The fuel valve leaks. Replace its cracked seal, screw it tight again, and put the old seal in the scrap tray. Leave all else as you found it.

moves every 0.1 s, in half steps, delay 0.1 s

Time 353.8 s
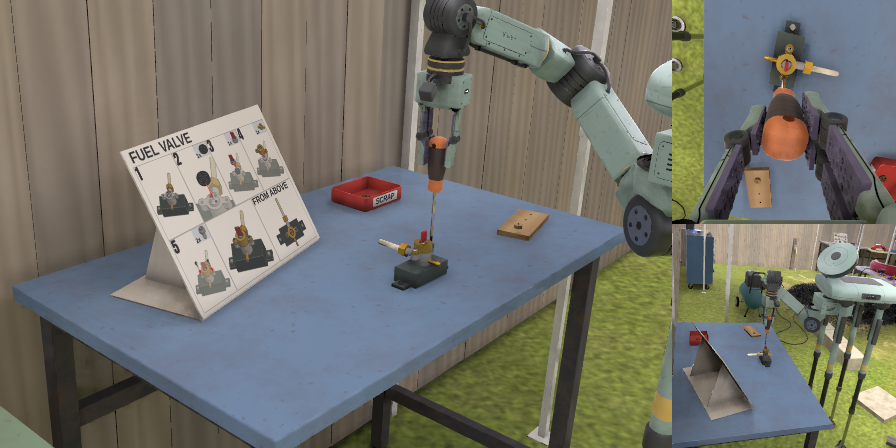C520 R549599606499600500416499554032e620570652

hold
R500508500500502500500
hold
R498508502500504500500
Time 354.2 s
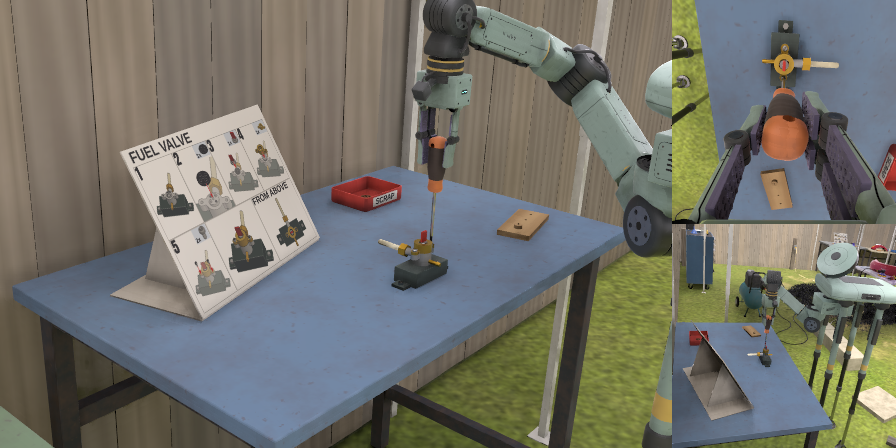C520 R549599606499600500422499562032e620570652

R498508502500516498500e495510505
R498508500500530500500e491516508
R500508500500536500500e499508504
R500508500500534500500
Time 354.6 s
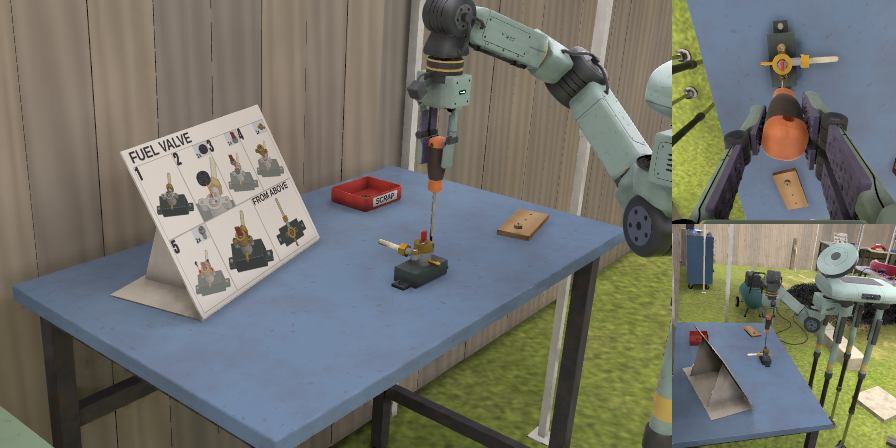C520 R549599607500600500432499573032e619571652

R500508502500522500500
hold
hold
R498508500
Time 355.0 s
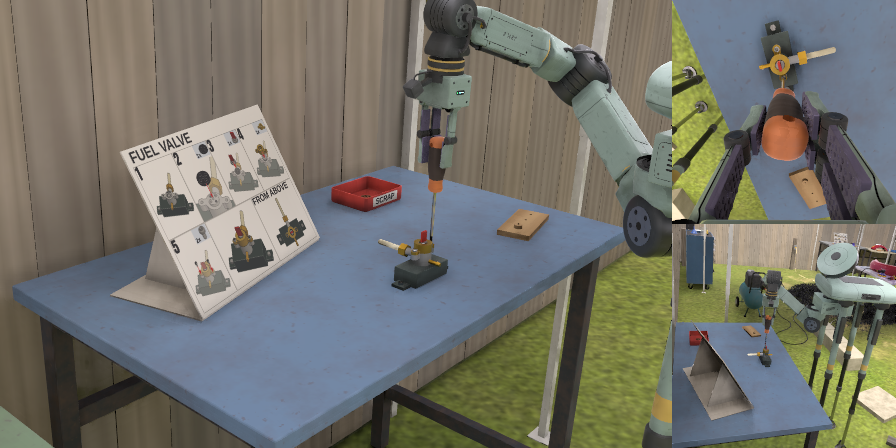C520 R549599607499600500442499581032e621570652

R498508500500504498500
R498508500500516498500e495510505
R500508502500528500500e492516510
R500508502498536500500e499508506
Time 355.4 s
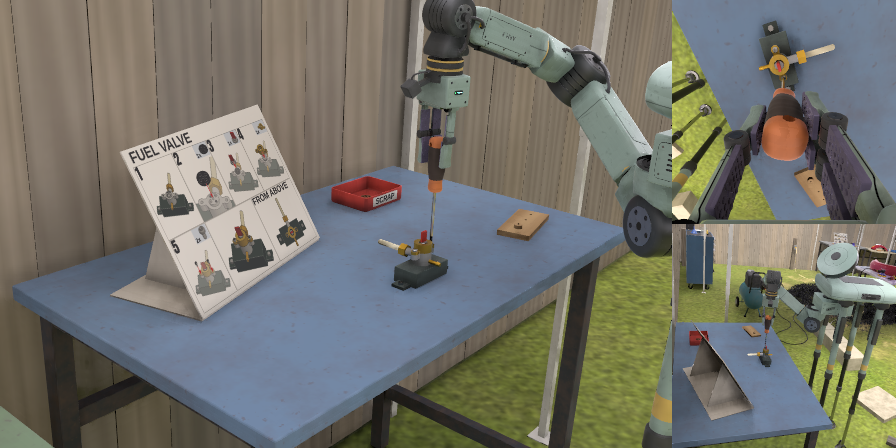C520 R549599607500600500449499586032e620570652

R500508500500534500500
R500508500500522498500
hold
hold
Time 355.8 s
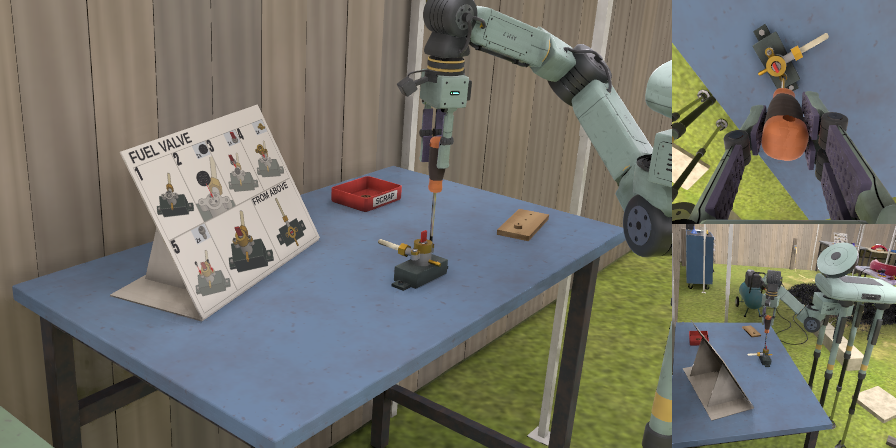C520 R549599607499600500466499594032e621569652

hold
R498508500500516498500e495510505
R498508500500532498500e491516506
R500508500500536500500e499508504
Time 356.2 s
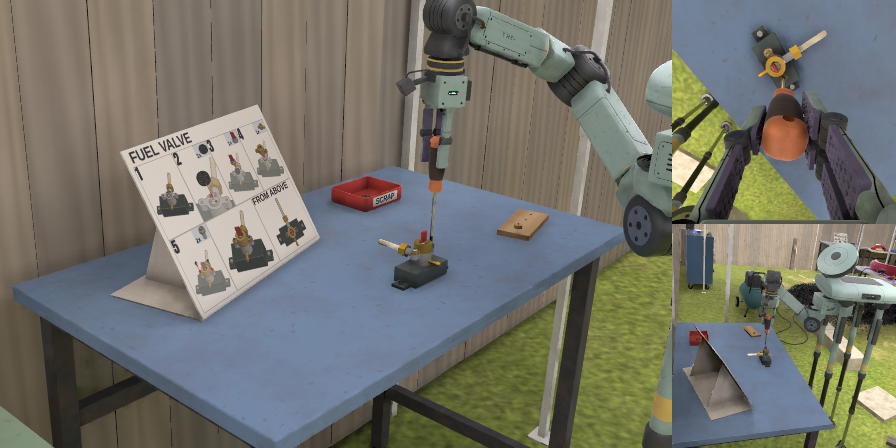C520 R549599607500600500474500597032e620570652

R500508500500538500500e506496501
R500508500500538500500e503502503
R500508502498536498500e495512507
R498508502498524498500e495512505
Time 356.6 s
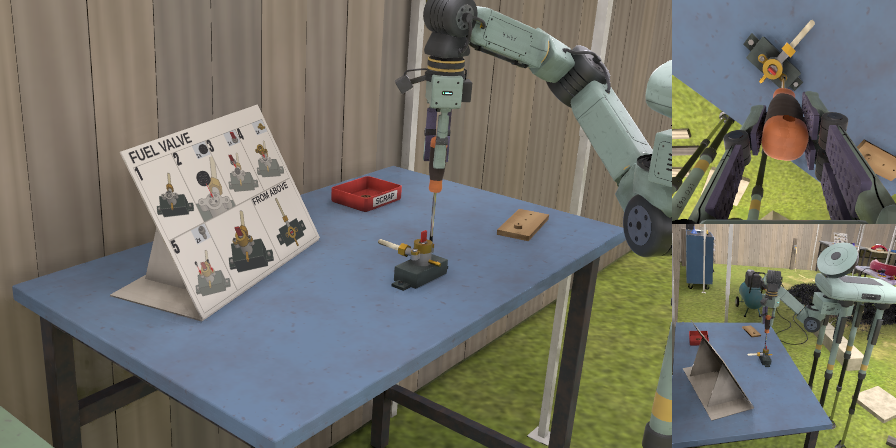C520 R549599607499600501501499600032e620570652

Re497508503
hold
R500508500
R500508500500504500500
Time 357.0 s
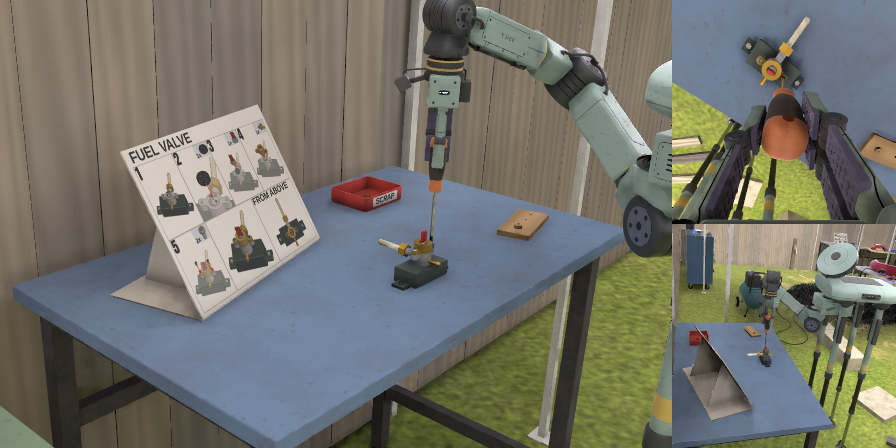C520 R549599607500600500508500600032e619571653

R500508500500516500500
R500508500500530498500
R500508500500538498500e502500502
R500508500500540500500e495512507
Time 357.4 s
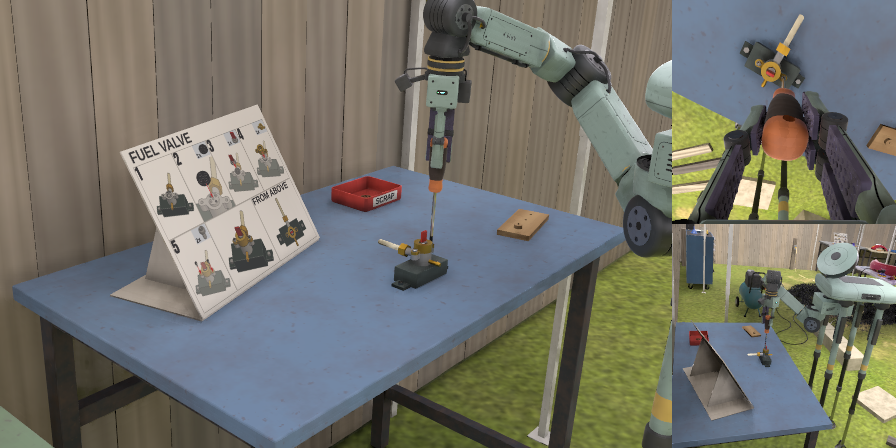C520 R549599607500600500522500598032e620570652

R498508502498538498500e499506504
R498508502498536498500e508494498
R500508500500524500500e508494498
R500508500500512500500
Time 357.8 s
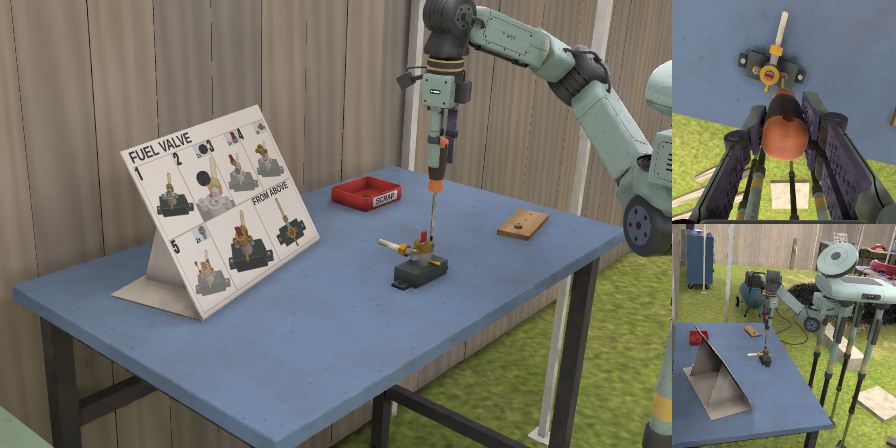C520 R549599607500600500545500589032e620570652

hold
hold
R498508500500514500500
R500508500500524500500e499506504
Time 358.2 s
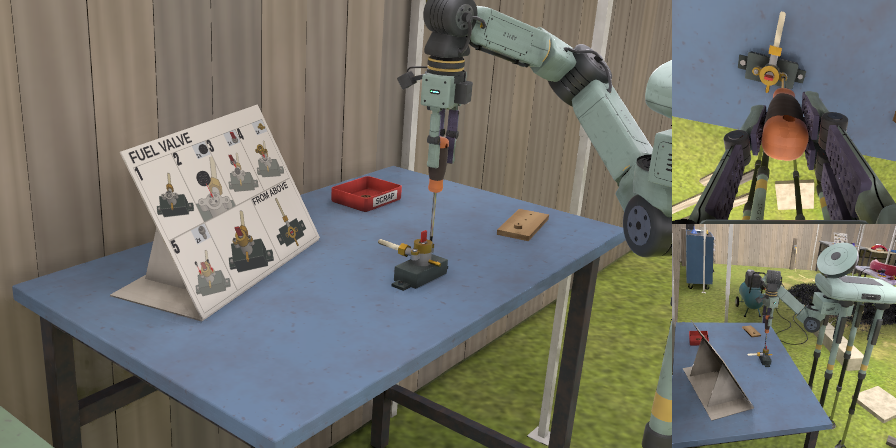C520 R549599607499600500548500588032e621570652

R500508500500528500500e491518508
R498508502498526498500e495512505
R498508502498518498500e500502502
Re502500502
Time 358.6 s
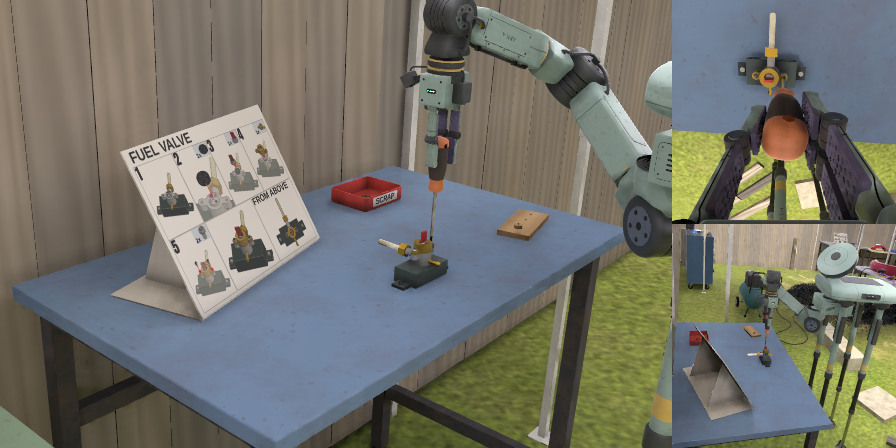C520 R549599607500600500561500579032e620571652

R500508500500506500500
hold
hold
R498508500500520498500
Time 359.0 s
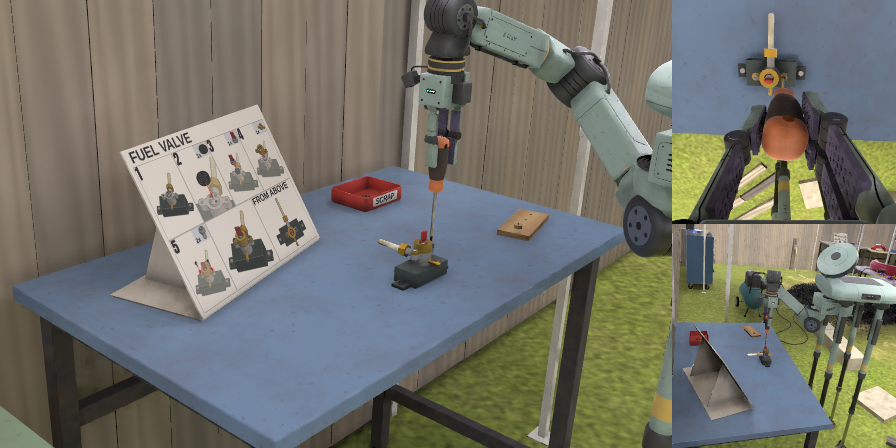C520 R549599607499600500563500578032e620571652

R498508500500532498500e500502502
R500508502500524500500e497510507
Re499508504
hold
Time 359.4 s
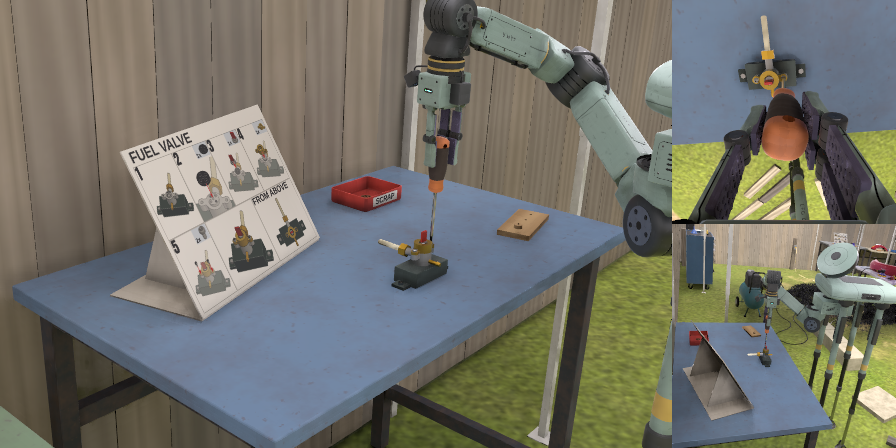C520 R549599607499600500572500569032e620571652

hold
R498508500500520498500
R498508500500536498500e502500502
R500508500500540500500e497510507
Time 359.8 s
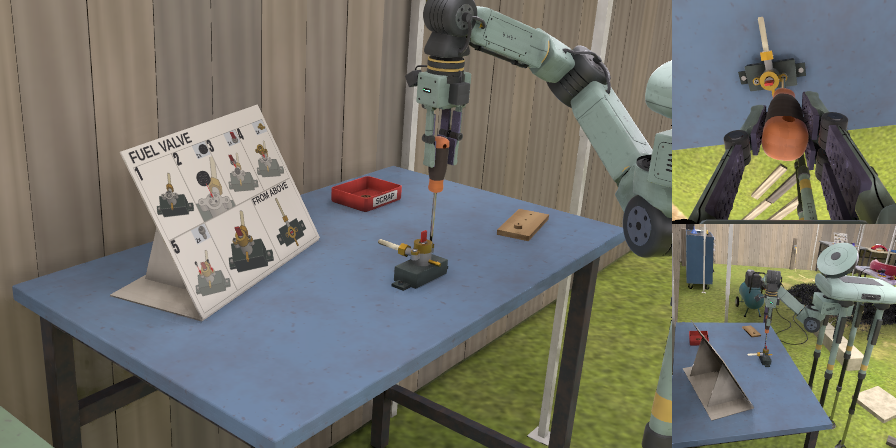C520 R549599607500600500578500563032e620570652

R500508502500540500500e501506504
R500508502500526498500e504500501
R498508500500514498500
hold
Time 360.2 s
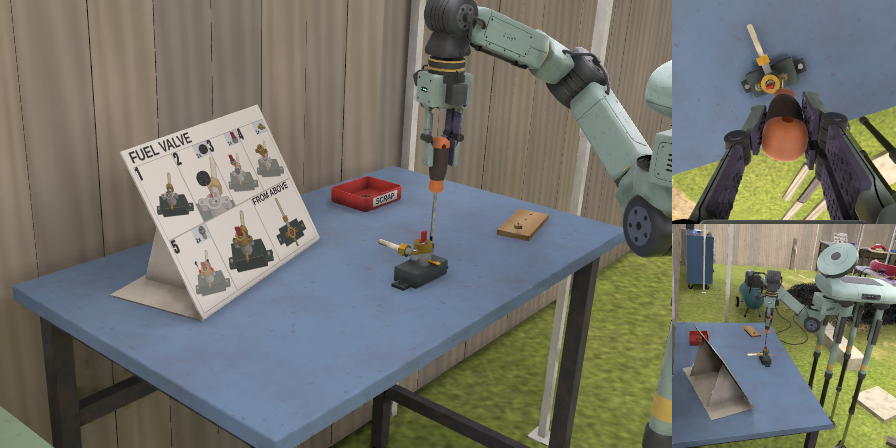C520 R549599607499600500588500547031e620571653

hold
R500508502
R500508502500502500500
R500506502500498500500
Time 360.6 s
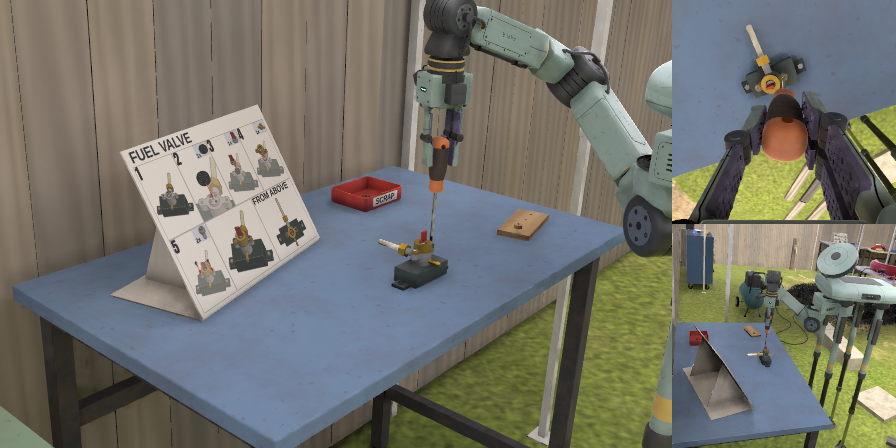C520 R549599607499600500589500546031e620571652

R500504500500492498500
R500502500500488498500
R500498500500486500500
R500494500
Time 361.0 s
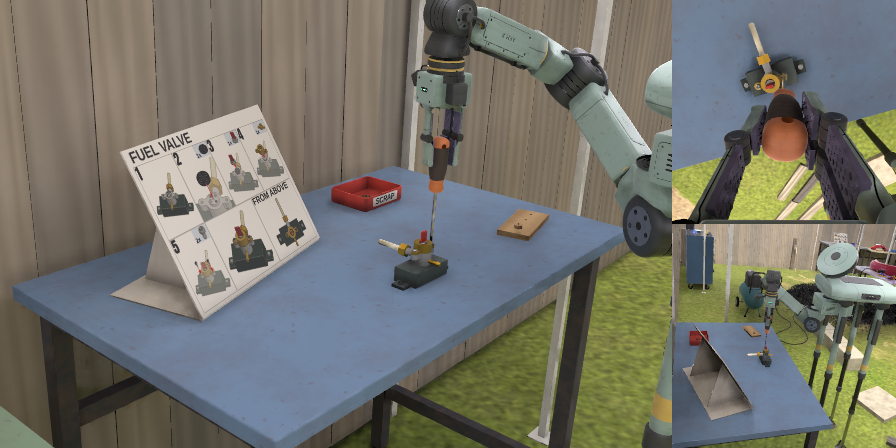C520 R549599607500600500586500550031e620571653

R500492500
R500492500
R500490500500496500500
R501484496500484500500
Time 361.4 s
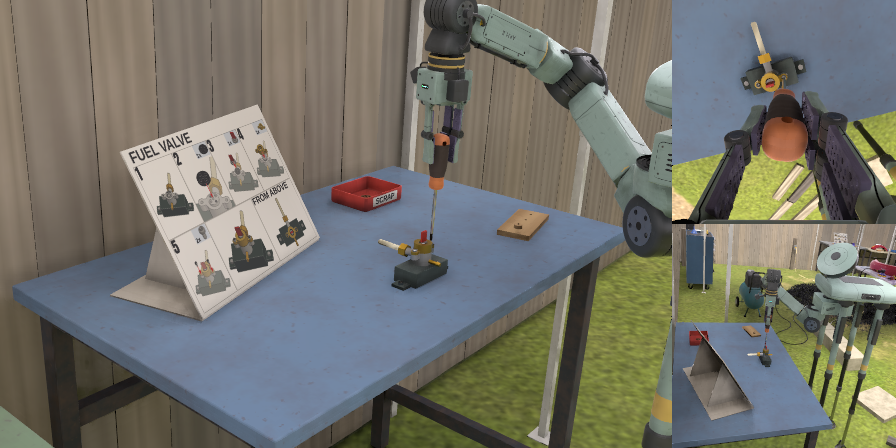C520 R549597607499600500584500554031e619571653

R502480491500472500500
R501480485500466500500
R500484482500462498500
R499488478500462500500
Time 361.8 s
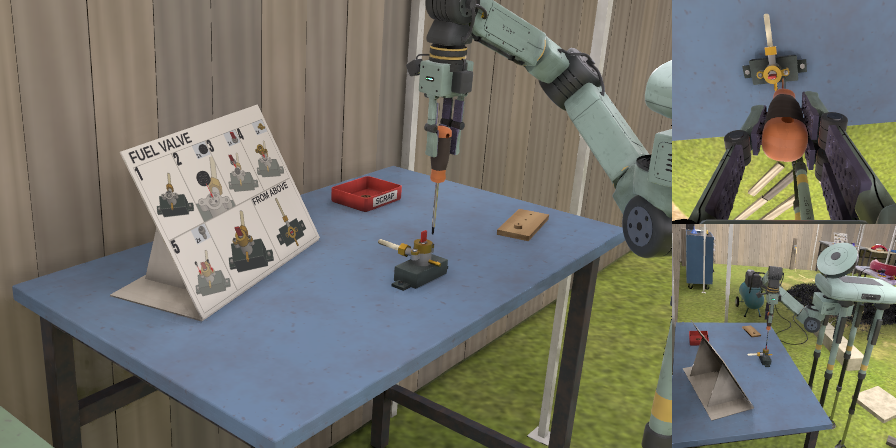C520 R549593605500600500571500571031e617571652

R497492478500464500500
R493494479500464500500
R490496480500464500500
R488500484500464500500e478504490
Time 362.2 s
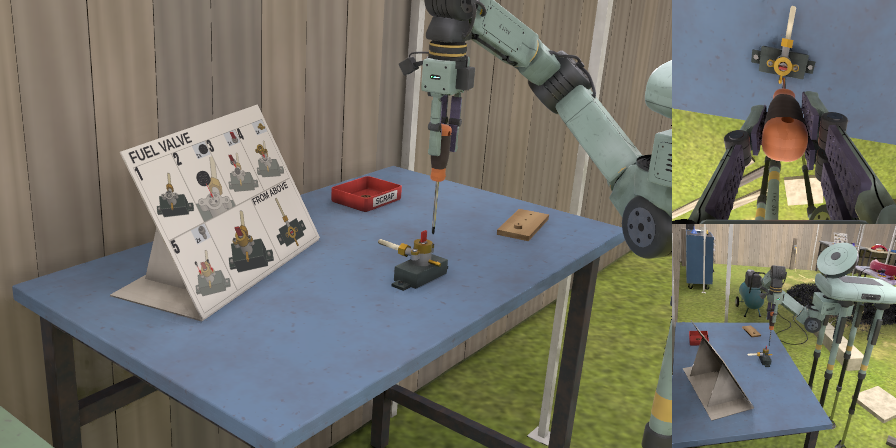C520 R548592600500600500548500587031e611573650

R485502487500464500500e482502492
R481504490500464500500e484502491
R480506494500464500500e484502491
R479506498500464502500e484504493
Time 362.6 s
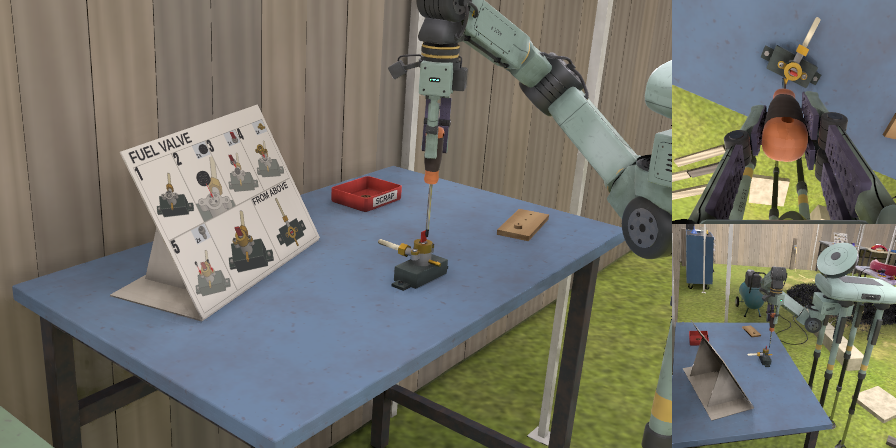C520 R545592597500600500522500597031e607573648

R482504500500464502500e487504495
R486506501500464500500e491504498
R490506502500462500500e492506500
R494504501500454500500e494506501
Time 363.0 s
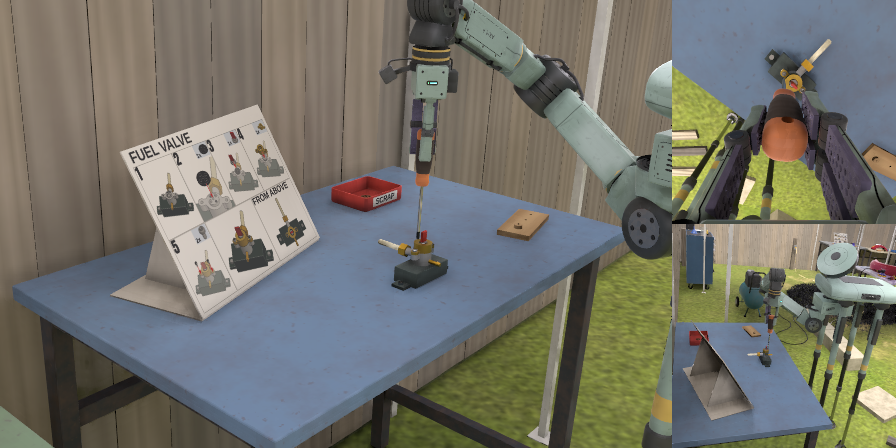C520 R541593597500600500495500600031e604574647

R498502498500444500500e498502500
R500502498500440500500e500502500
R500502500500440500500e502502502
R500502500500438500500e500502502
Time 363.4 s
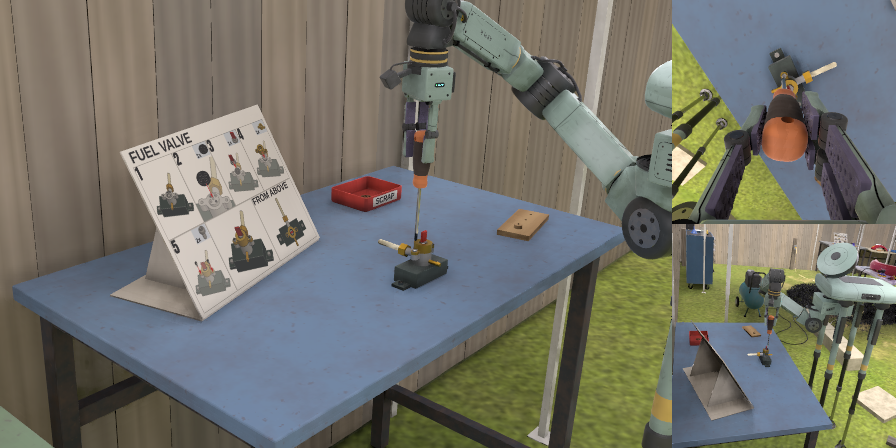C520 R541594597500600500454500589031e603575647

R502502500500440500500e500502502
R502502500500440500500e498504502
R500502500500440500500e498504500
R500502500500438500500e500502500
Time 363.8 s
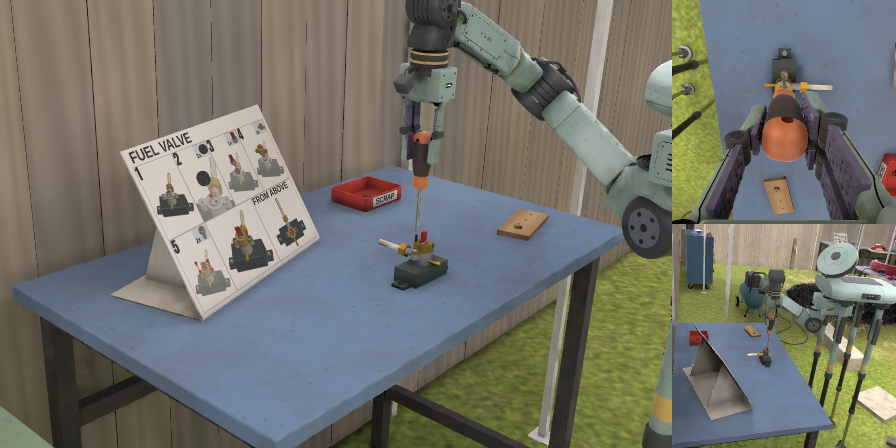C520 R541595597500600500419500559031e603576647

R500502500500440500500e500502500
R500502500500440500500e500502502
R500502500500440500500e498504502
R500502500500440500500e500502502
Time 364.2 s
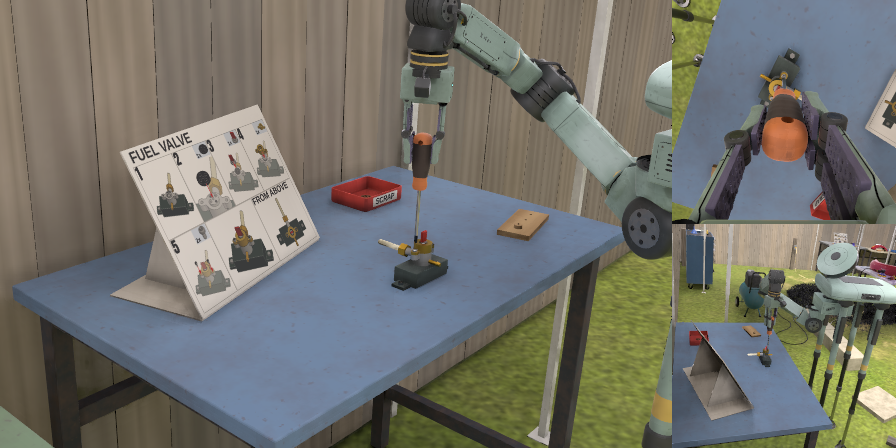C520 R541595597500600500401500516031e603576648

R500504500500440500500e500502502
R502504500500438500500e500502502
R500502500500438500500e500502500
R500502500500438500500e500502500
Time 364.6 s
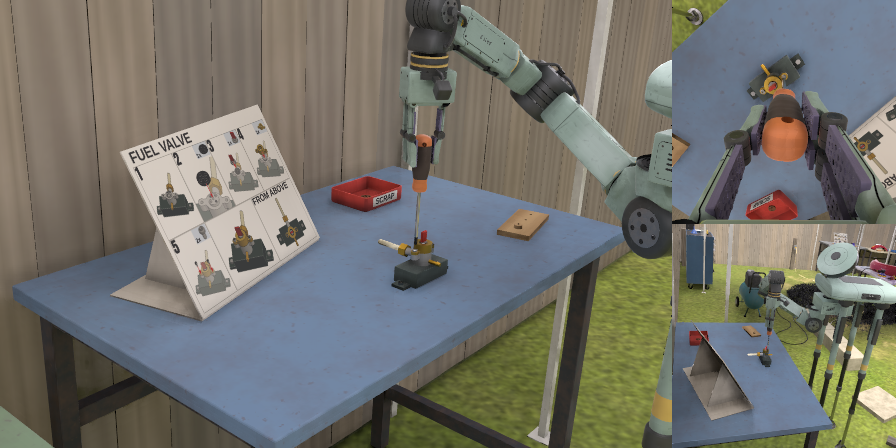C520 R541596597500600500405500470031e603577648

R500502500500440500500e498502500
R500502500500438500500e498502500
R500502500500440500500e500500500
R500502500500440500500e498502500
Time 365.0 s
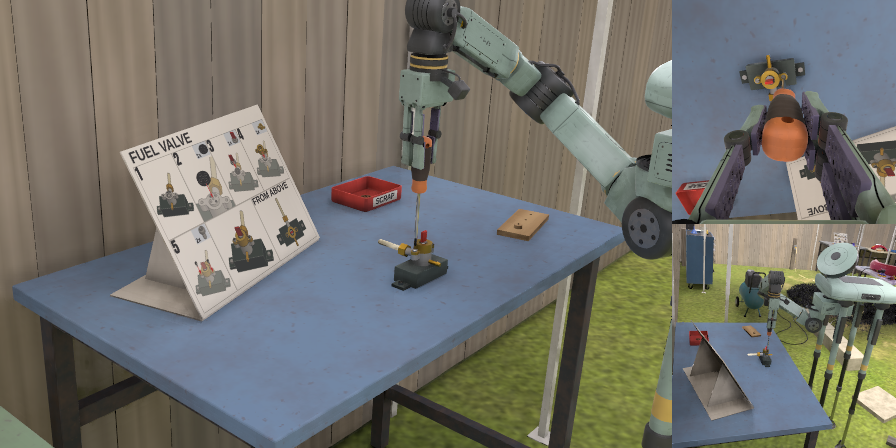C520 R541597597500600500428500430031e602578648

R502502500500444500500e500502502
R500500500500464500500
hold
R500500500
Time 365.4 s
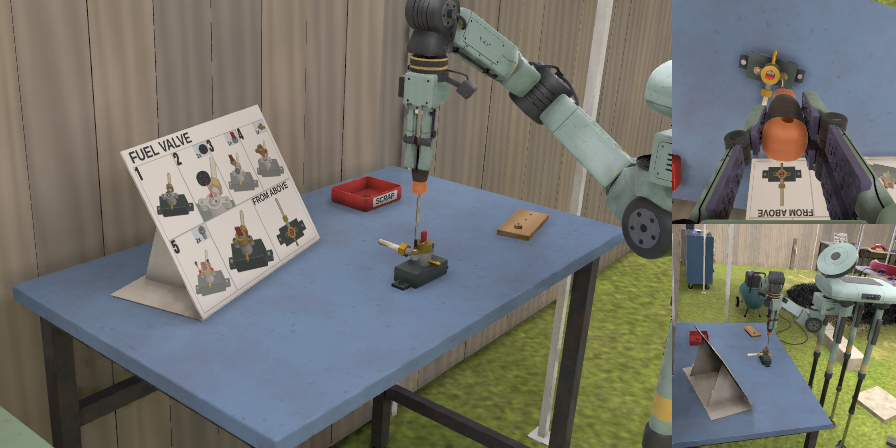C520 R541597597500600499455500411031e602578648

hold
hold
R500502500
R500506502
R500506502
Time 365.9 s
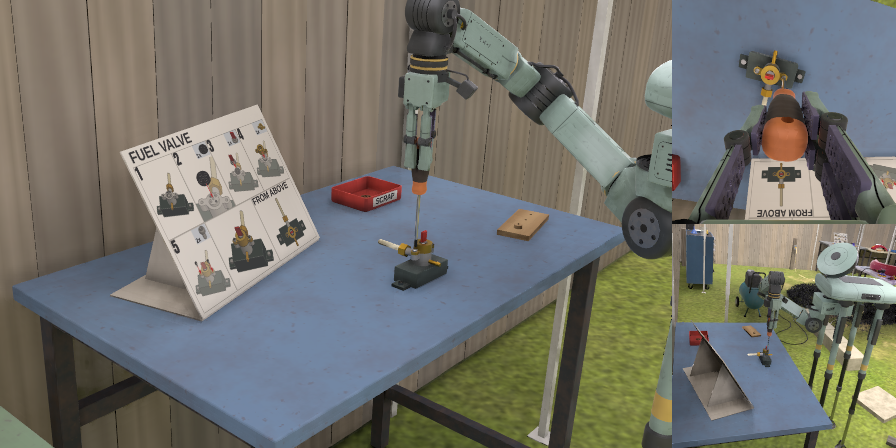C520 R541597597500600500455500411031e602578648

R500506500
hold
R500504500
R500504500500508500500
